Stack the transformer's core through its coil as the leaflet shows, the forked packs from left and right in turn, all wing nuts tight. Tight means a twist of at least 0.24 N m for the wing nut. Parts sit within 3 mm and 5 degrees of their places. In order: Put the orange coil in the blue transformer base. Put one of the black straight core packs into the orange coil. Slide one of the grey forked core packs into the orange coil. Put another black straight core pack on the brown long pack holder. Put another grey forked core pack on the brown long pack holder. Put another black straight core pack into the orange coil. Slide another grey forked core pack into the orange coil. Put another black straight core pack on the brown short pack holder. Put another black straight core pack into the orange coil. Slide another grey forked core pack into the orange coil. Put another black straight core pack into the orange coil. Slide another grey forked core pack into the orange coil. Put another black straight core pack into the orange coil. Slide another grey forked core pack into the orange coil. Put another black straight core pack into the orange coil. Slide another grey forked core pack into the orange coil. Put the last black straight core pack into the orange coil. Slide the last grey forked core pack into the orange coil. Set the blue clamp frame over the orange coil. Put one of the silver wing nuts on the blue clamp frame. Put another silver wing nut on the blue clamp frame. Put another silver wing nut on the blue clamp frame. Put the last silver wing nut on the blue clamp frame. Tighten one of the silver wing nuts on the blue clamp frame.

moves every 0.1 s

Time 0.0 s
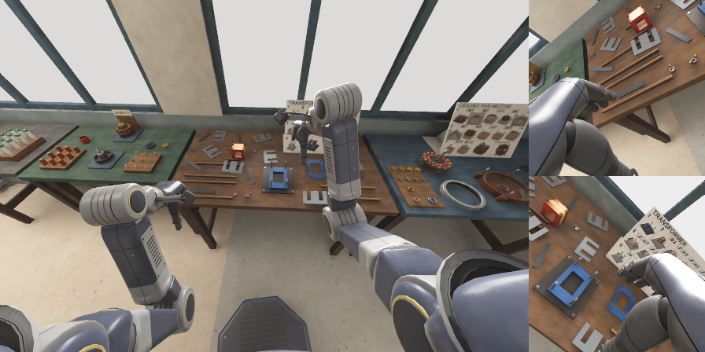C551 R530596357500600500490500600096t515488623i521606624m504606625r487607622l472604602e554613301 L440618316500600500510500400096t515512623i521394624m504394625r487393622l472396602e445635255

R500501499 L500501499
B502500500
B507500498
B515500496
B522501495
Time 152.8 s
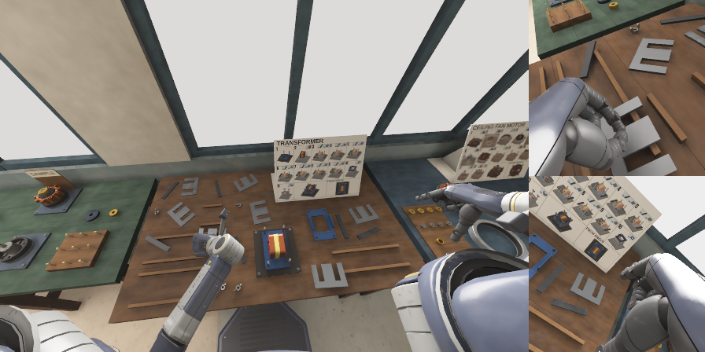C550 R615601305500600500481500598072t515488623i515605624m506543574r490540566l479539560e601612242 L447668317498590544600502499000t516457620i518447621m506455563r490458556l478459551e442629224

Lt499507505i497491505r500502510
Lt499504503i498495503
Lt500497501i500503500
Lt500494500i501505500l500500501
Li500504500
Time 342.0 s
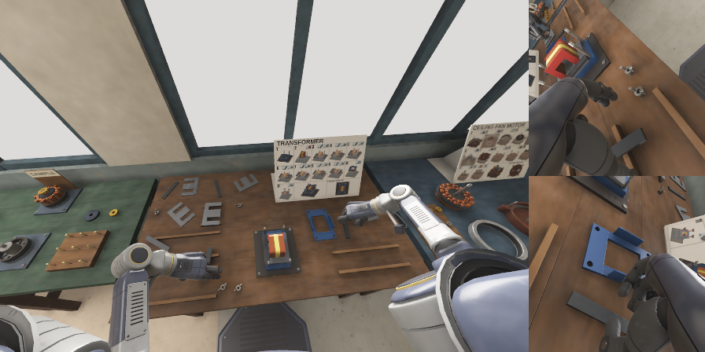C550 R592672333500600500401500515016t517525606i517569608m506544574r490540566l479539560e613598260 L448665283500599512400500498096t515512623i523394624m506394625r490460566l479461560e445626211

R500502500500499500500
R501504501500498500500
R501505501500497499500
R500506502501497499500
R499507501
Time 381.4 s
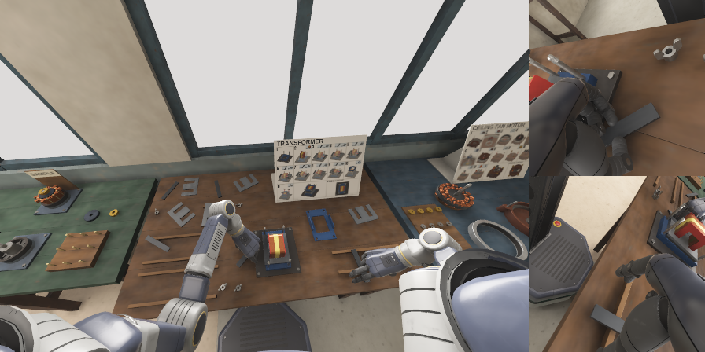C550 R593668283501600498401500487096t515488623i524605624m507606626r490540566l479539559e608598219 L485681304500600500423499563006t518469606i518439607m507456571r490460564l479461557e454629250

Lm500500497r500500497l501499498
Lm500500497l501500498
Lt500495498i501507497m500500497r500500497l500500498
Lm500500497r500499497l500500498
hold
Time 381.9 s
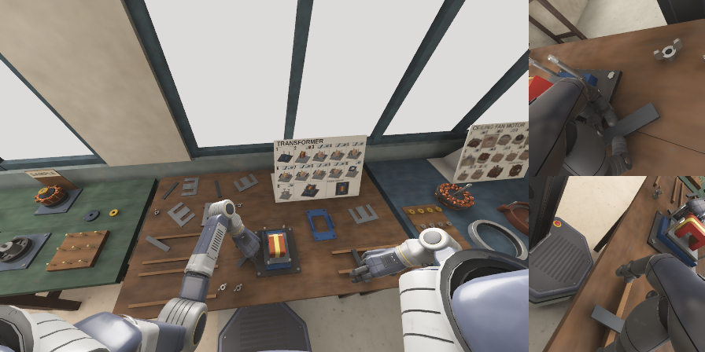C550 R593668283501600498401500487096t515488623i524605624m507606626r490540566l479539559e608598219 L485681304500600500423499563005t518468606i518439608m506456567r490460560l479460554e454629250

L499500499m500500497r500499497l500499498
L499498499
L499495499
L499493499m500499498r500499499l500499499
L499492499
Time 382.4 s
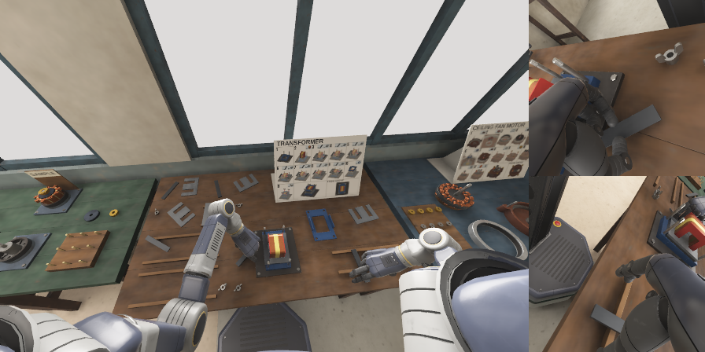C550 R593668283501600498401500487096t515488623i524605624m507606626r490540566l479539559e608598219 L485678304500600500423499563005t518468607i518441607m507456564r490459557l478459552e454629250

L499492499
L498491499t501494496i501504498r500499499l500499499
L497491499
L497494499
hold
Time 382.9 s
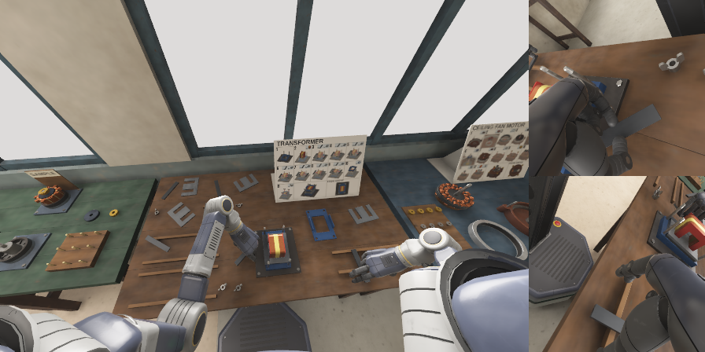C550 R593668283501600498401500487096t515488623i524605624m507606626r490540566l479539559e608598219 L484674304500600500423499563005t518468607i519440607m506455563r490457556l478458551e454629250

hold
L499500499
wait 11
Lt500494496i500504500
hold
hold
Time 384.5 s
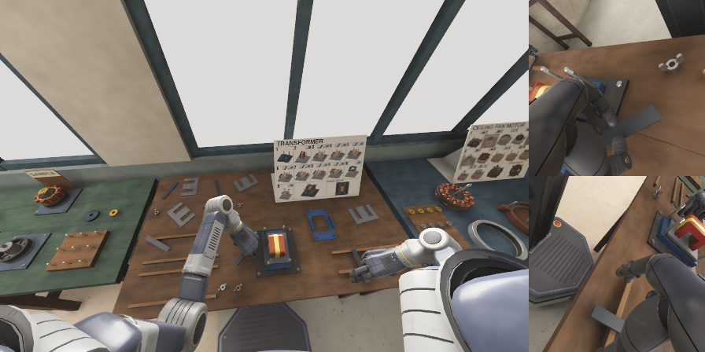C550 R593668283501600498401500487096t515488623i524605624m507606626r490540566l479539559e608598219 L484673304500600500423499563005t518468607i518440609m506455563r490457556l478458551e454629250

hold
Li501506497
hold
hold
hold
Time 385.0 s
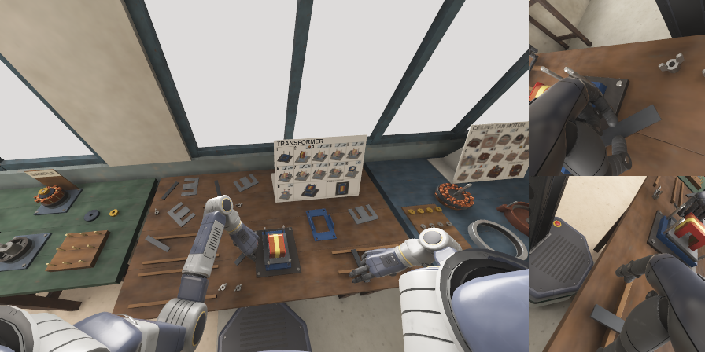C550 R593668283501600498401500487096t515488623i524605624m507606626r490540566l479539559e608598219 L484673304500600500423499563005t518468607i518440608m506455563r490457556l478458551e454629250

hold
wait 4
L493501498500496500500
L486501496500492500500
L481500495500489499500
L478500494500486499500
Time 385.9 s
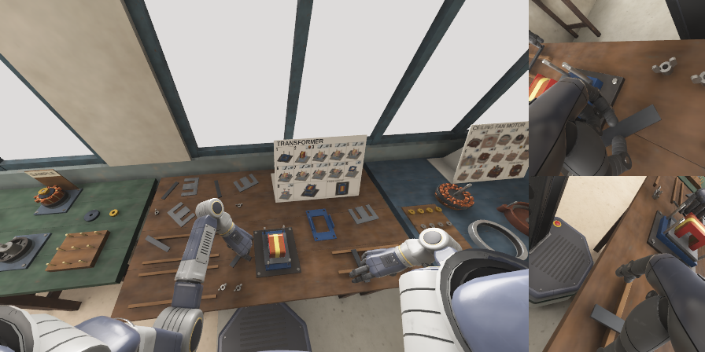C550 R593668283501600498401500487096t515488623i524605624m507606626r490540566l479539559e608598219 L478673302500600500415500552005t518468607i518440608m507455563r490457556l478458551e452630246

L477500494500485500500
L477500494500485500500
L476500493500485500500
L476500492500486500500
L476501493500486500500
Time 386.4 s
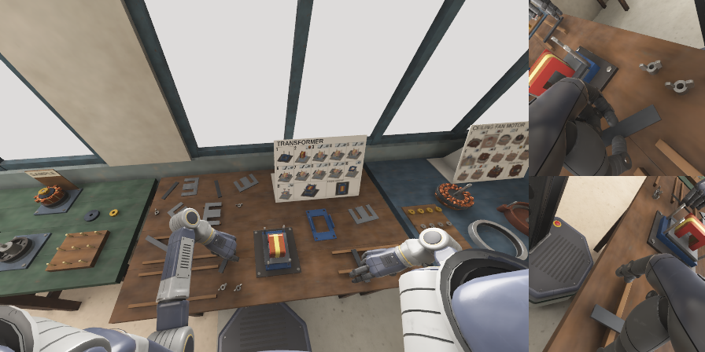C550 R593668283501600498401500487096t515488623i524605624m507606626r490540566l479539559e608598219 L465673299500600500404500527005t518468607i518440608m506455563r490457556l478458551e450631237

L476501493500485500500
L476501493500485500500
L476500493500486500500
L477500494500486500500
L479500495500486500500
